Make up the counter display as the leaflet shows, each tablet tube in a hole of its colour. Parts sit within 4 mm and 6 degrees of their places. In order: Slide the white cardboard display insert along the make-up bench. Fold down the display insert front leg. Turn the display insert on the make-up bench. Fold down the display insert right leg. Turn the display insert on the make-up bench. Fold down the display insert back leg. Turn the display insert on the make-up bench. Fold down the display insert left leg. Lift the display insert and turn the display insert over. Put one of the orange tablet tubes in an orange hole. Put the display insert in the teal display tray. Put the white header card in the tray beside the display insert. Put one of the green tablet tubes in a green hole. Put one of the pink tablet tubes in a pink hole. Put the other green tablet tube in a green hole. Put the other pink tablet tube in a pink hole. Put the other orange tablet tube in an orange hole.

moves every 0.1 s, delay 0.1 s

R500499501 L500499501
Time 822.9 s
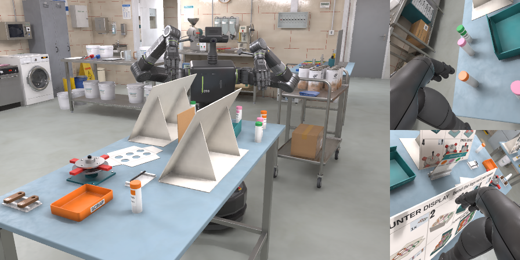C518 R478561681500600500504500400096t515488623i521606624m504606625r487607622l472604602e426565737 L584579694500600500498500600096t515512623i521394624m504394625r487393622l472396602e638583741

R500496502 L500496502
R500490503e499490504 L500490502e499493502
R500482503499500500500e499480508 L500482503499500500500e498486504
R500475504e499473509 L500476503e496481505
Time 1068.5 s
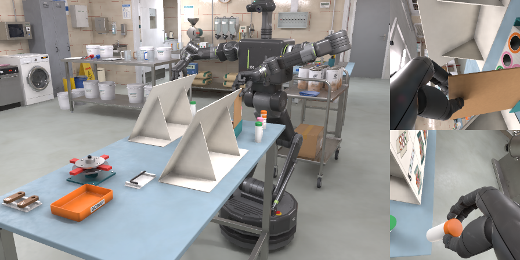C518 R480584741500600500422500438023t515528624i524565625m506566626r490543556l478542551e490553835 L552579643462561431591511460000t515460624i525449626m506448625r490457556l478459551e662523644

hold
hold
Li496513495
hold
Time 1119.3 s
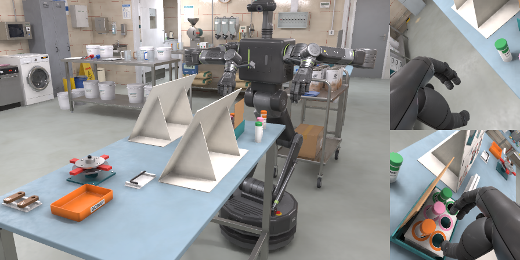C518 R544590658500600499465499407045t515517624i524577625m506577625r490540566l478539560e499546741 L615581625499600500554500584046t515483624i524423625m506423625r490460566l479461560e704542665

R509496553501495499500 L487499499500498500500
R506498553501495500500 L477499497500497500500
R502500553501495500500 L469500497500496500500
R495503553501493500500 L465501496500496500500
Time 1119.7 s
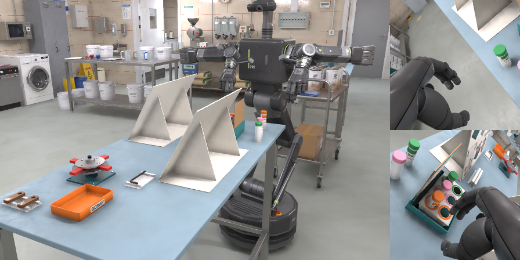C518 R547589678500600499471499404045t515517624i524578625m506577625r490540566l478539560e491545752 L609581624499600501552500586046t515483624i524423625m506423625r490460566l479461560e700538661

R488506552501492499500 L465502496499496500500
R482509549501492499500 L466502496499495500500
R478510547501492500500 L466502495500495500500e463480482
R474510545501492500500 L467503495500495500500
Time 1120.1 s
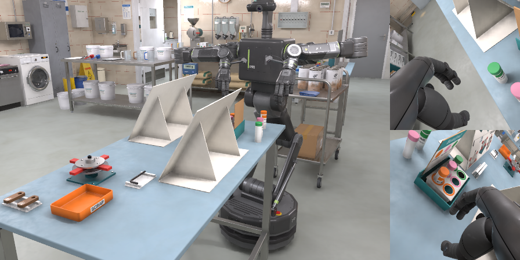C518 R542592698500600499481500402045t515517624i524578625m506577625r490540566l478539560e483547770 L595583622500600500546500589046t515483624i524423625m506423625r490460566l479461560e686529652

R471509543501493500500 L467505495500495500500
R467508539500495500500 L467507495499496500500
R463506536500495500500 L468508494499497501500
R460505532500496500500 L472513494e467496492
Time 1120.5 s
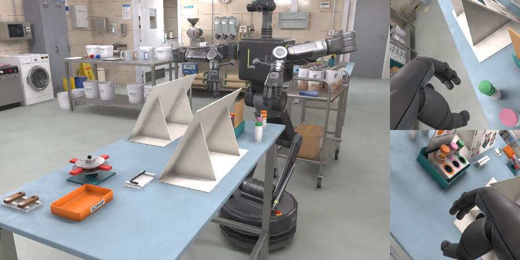C518 R530595715500600500490500401045t515517624i524578625m506577625r490540566l478539560e479548797 L581585619500600500541500591046t515483624i524423625m506423625r490460566l479461560e671523646

R458503529500496500500 L476519494
R456501527 L483525496500500500500
R457498524500498500500 L490528498
R463498519 L497525499
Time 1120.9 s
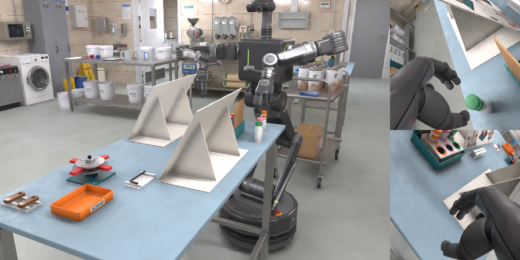C518 R513597726500600500494500400045t515517624i524578625m506577625r490540566l478539560e484546823 L572594617500600500540500592046t515483624i524423625m506423625r490460566l479461560e659524643

R472499513500499500500 L500519499
R485499507 L501510500
L501504500
hold
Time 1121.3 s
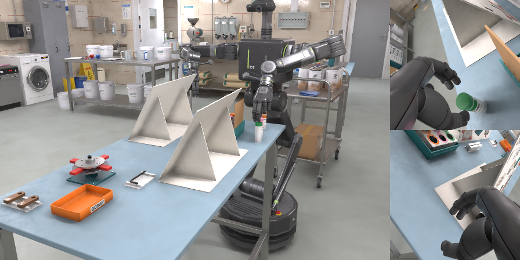C518 R503596731500600499496499400045t515517624i524578625m506577625r490540566l478539560e488545834 L572601617500600500540500592046t515483624i524423625m506423625r490460566l479461560e657527642

hold
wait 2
R500500500
R501500499 L502499500
hold
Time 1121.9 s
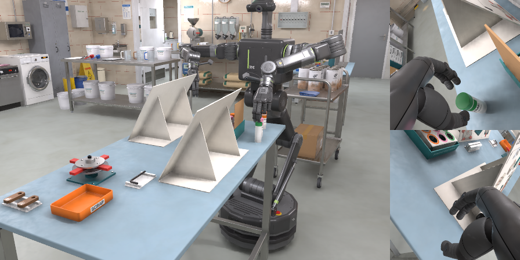C518 R503596731500600500496500400045t515517624i524578625m506577625r490540566l478539560e488545834 L572601617500600500540500592046t515483624i524423625m506423625r490460566l479461560e657527642

hold
hold
L500501500t500498500i500503500m500503500
L500504500t500496500i500502500m500502500l500500499
L501507500t500489499i499505500m500505499r500499498l500500498
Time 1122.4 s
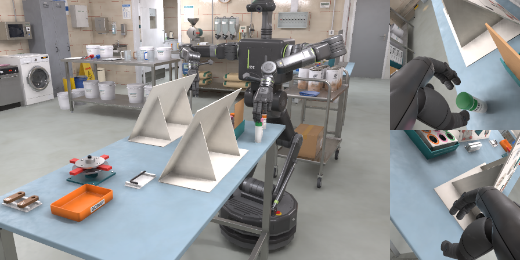C518 R504597731500600500496500400045t515517624i524578625m506577625r490540566l478539560e488545833 L572601617500600500540500592044t515482624i524424625m506424625r490460566l479461560e657527642

L501508501t500498500i500501500m500501500r500499500l500499500
L501509501t500492499i500505500m500505499r500500499l500500499
L500509501t500505500i500499500m500499500r500500501l500500501e496501499
L500508501i500499500
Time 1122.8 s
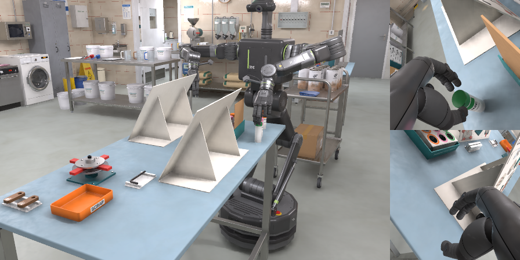C518 R504597731500600500496500400045t515517624i524578625m506577625r490540566l478539560e488545833 L572605617500600500540500592033t515475624i524428625m506428625r490460565l479461559e656529642

L500505501t499506501r500500501
hold
L501500500
hold
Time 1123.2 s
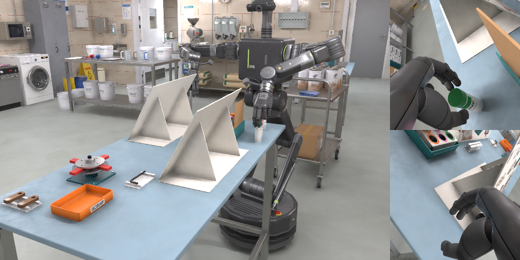C518 R503597731500600500496500400045t515517624i524578625m506577625r490540566l478539560e488544833 L572607617500600500540500592040t515481624i524426625m506426625r490460566l479461560e655529641

hold
L501500501t500494500i500505500m500505501
L502500501i500511500m500510501
Lt500494500m500510500
Lt500495500i500505500m500506500
Lt500498500m500501500
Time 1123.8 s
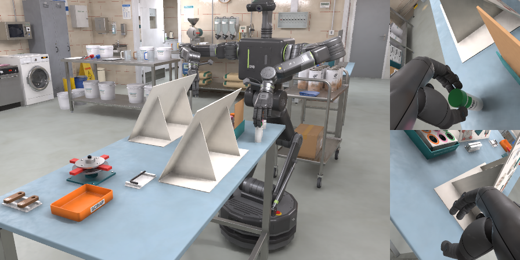C518 R503597731500600500496500400045t515517624i524578625m506577625r490540566l478539560e488544833 L572607617500600500540500592028t515476625i524434626m506433626r490460566l479461560e656530641

Lt501489498i499503499m500504499r500500499l500500499
Lt502481494i499508497m499508496r500500497l500500497
Lt502476493i498511497m499511495l501500497
Lt502478493i499511497r500500497
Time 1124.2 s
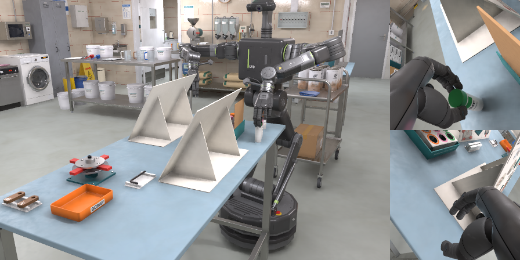C518 R503597731500600500496500400045t515517624i524578625m506577625r490540566l478539560e488544833 L572607617500600500540500592025t515474624i524435625m506434626r490460565l479461559e656530642

L501494500t502475491i498513496m500513494r500500497l501499498
L501486500t503474490i498514495l501500498
L501473500t502475491r500500497l500500498
L501462501i498513496r500500497l500500498
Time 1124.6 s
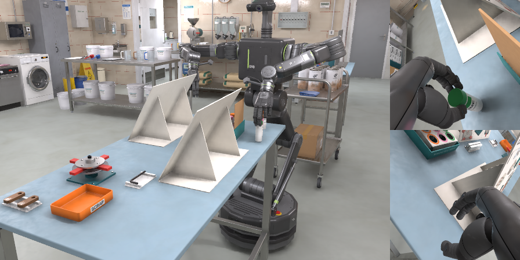C518 R503597731500600500496500400045t515517624i524578625m506577625r490540566l478539560e488544833 L572605617500600500540500592023t515473624i524435625m506435625r490460561l479460555e656529642

L501456501e507481505
L501454501r500499497l500499498
L500454501t502476492i498512496m500512495l500499498
L500455501
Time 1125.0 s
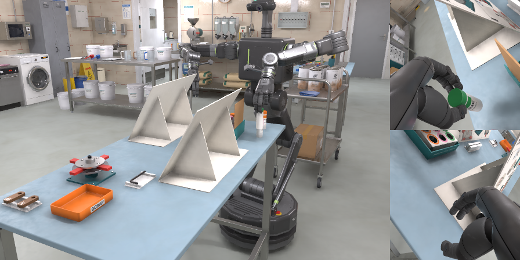C518 R503596731500600500496500400045t515517624i524578625m506577625r490540566l478539560e488544833 L573589617499600500540500592023t515473624i524435625m506435625r490460558l479460553e660522644

L498454501t502478493i498511497m500511496r499499499l500499499e501482506
L494456501
L487458503m499511496r500498499l500499499
L479462507t502479494
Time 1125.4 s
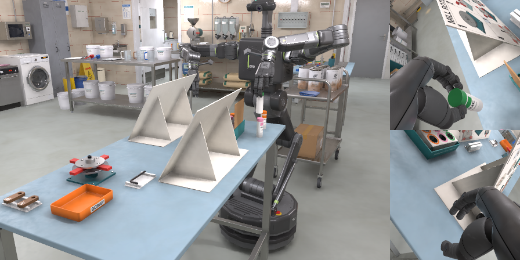C518 R504597731500600500496500400045t515517624i524578625m506577625r490540566l478539560e488544833 L572572618499600500540500592023t515473624i524435625m507434625r490459557l478459551e660516646

L471470510e472481504
L465480513t502481494i498510497m500510496
L461489514
L458495515
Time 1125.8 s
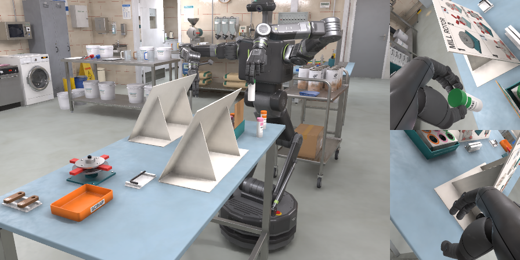C518 R504597731500600500496500400045t515517624i524578625m506577625r490540566l478539560e488545833 L561560621500600500540500592023t515473624i524435625m506435625r490457556l478458551e650509647

L458498514t502480494e457493505
L458499514t502478493i498511496m500511495
L460502514t502477493
L462509513
